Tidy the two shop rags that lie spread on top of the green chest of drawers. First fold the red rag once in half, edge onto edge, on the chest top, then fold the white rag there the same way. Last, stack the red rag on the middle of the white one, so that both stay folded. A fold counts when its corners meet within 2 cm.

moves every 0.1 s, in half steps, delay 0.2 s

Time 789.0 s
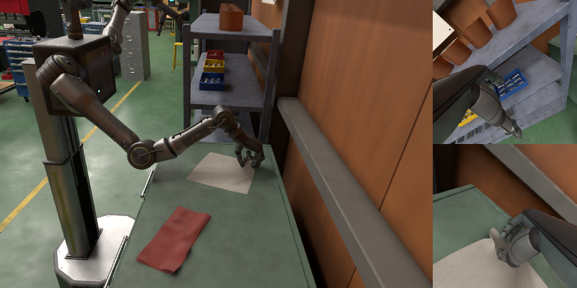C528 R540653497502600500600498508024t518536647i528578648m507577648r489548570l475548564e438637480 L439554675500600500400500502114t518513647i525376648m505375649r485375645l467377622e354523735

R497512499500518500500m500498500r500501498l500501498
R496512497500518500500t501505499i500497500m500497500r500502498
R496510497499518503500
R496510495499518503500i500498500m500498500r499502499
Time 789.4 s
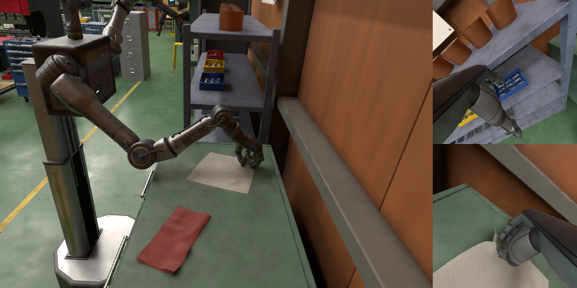C528 R540653497502600500600498499017t518540646i527574648m507574648r488549568l474549561e438638482 L438554675500600500400500502114t518513647i525376648m505375649r485375645l467377622e354523735

R494510496499514503500t500503500i500498500m500498500
R494512496
Ri500499500
Rt500503499i500498500m500498499
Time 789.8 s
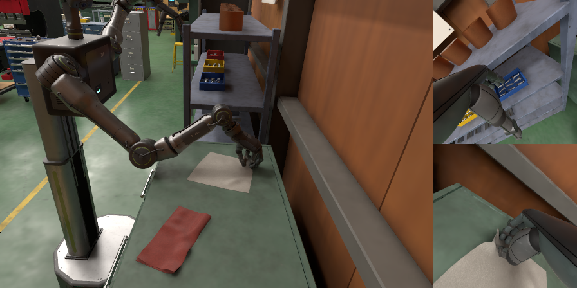C528 R540653497502600500599498490011t518542646i527571648m507571648r488551567l474550561e438639484 L439554675500600500400500502114t518513647i525376648m505375649r485375645l467377622e354523735

hold
Rm500498500
Rt500502500
hold
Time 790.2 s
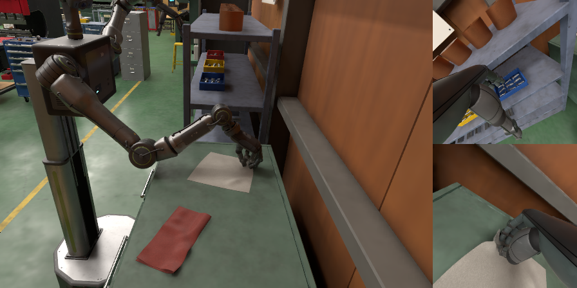C528 R540653497502600500599498489007t518544646i527569647m507570647r488551567l474550561e438639485 L438554675500600500400500502114t518513647i525376648m505375649r485375645l467377622e354523735

Ri500500501m500499500
Rt500502500
Rt501506499i500498500m500497500
R496510497t501509497i500496499m500495499
Rt501508497i500496499
Rt501506498i500497500m500496499
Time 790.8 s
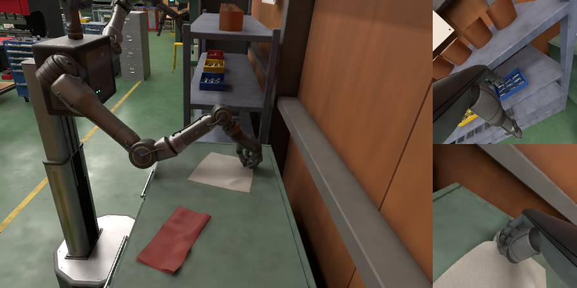C528 R540653497502600500599498489003t518547646i527567648m507568647r488551567l474550561e438639485 L439554675500600500400500502114t518513647i525376648m505375649r485375645l467377622e354523735

hold
Ri500498500
Rt500505498i499497499m500498499
hold
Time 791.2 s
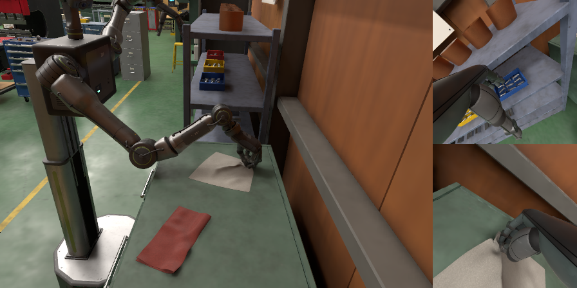C528 R540653497502600500599498489000t519552644i527564647m507563647r488551567l474550561e438639485 L439554675500600500400500502114t518513647i525376648m505375649r485375645l467377622e354523735

hold
Rt501505499i500498500
hold
hold
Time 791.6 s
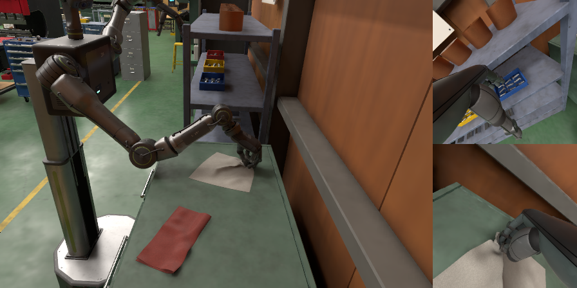C528 R540654497502600500599498489000t518553644i527563647m507563646r488551567l474550561e438639485 L439554675500600500400500502114t518513647i525376648m505375649r485375645l467377622e354523735

Ri500497499m499497499
Rt501506498
Rm500497499
R499498498500500500500t501507497i499496499m500497499
R495494498501502497500t502513495i498494498m500494498
R491488500499506494500m500494497
R478472504499510485500t502513494i498492497m500494497
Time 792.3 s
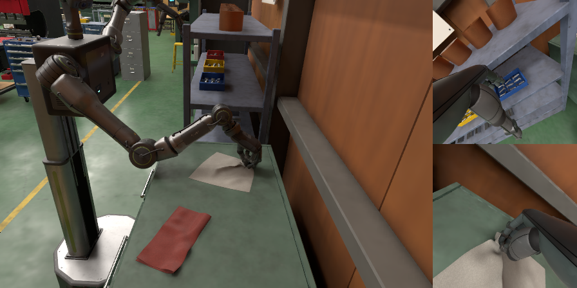C528 R540653497502600500599498489000t518553645i528563647m507562647r488551567l474550561e438639485 L439554675500600500400500502114t518513647i525376648m505375649r485375645l467377622e354523735

R465454510497512475500t502513495
R459450511495510471500
R460458510494508474500m499494497
R472474506497504484500i498491497m499493497
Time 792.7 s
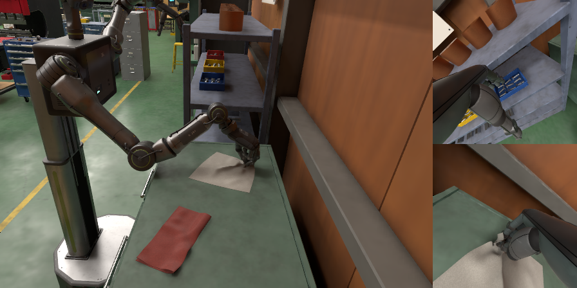C528 R538650498509600499598491484000t519554644i527564648m508561647r488551567l474550561e435642485 L439554675500600500400500502114t518513647i525376648m505375649r485375645l467377622e354523735

R486488502498502492500t499493503i501501501m500502502r501497512l501497510
Rt499495503i501498501m501499502
Rt499497503i501497501
Rt500501499i499498499m500499499
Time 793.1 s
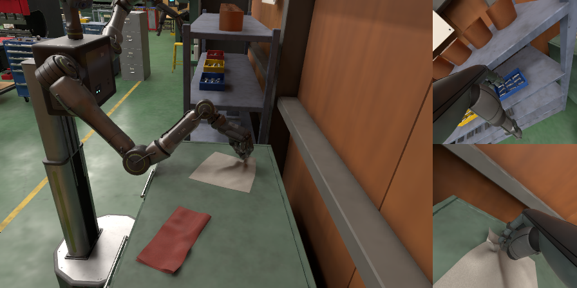C528 R533644499521598496596478481000t519554645i527564649m507561647r488550569l474548563e430648487 L438554675500600500400500502114t518513647i525376648m505375649r485375645l467377622e354523735

Rt500506498i499496498m499497498r500500496l501500497
Rt500504499i499497499m499497499r500500496
R499498498t500503500m500498500
R505498502501500506500t500497500i500502500m500503500r499500501l500500501
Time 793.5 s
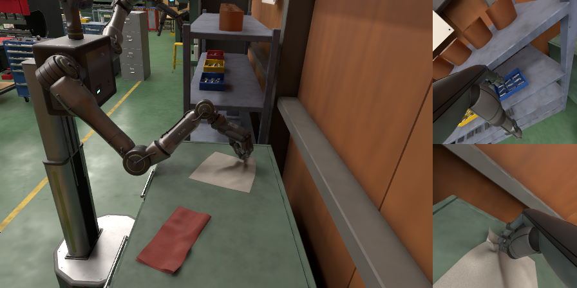C528 R533644499521598496596478481000t519551647i528563649m507561648r489548577l475547570e430648487 L439554675500600500400500502114t518513647i525376648m505375649r485375645l467377622e354523735

R514498507503500512500t499487501i502513502m501513501r499500502l500500502
R526498512505500520500t499480500i502517500m500516500r500500502
R534498515505500524500i500516499m500516500r500500503l500500502
R534506515506500526500t500490500i499508499
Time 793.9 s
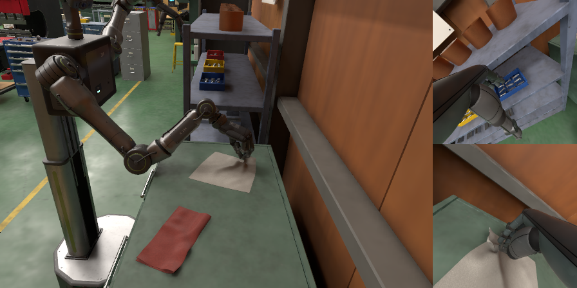C528 R534644500518598496596481481001t518547648i529566650m507565649r488548576l475547569e432646488 L439554675500600500400500502114t518513647i525376648m505375649r485375645l467377622e354524735

R529514515504500522500
R518528509503500516500
R509534505
R502534499
